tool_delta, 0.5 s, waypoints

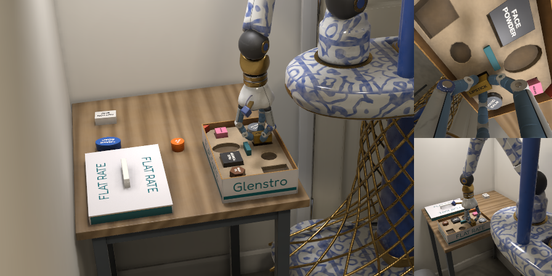R 92 880 1553, 3 100 2, -66 1 75, 22, tips 0 -18 146, 16 10 146, -18 10 146. Base. Camera 959, -2 50 87, 100 5 0

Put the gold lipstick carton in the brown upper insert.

R500500512500500500485t500506497i495497498m509495496 B500500500
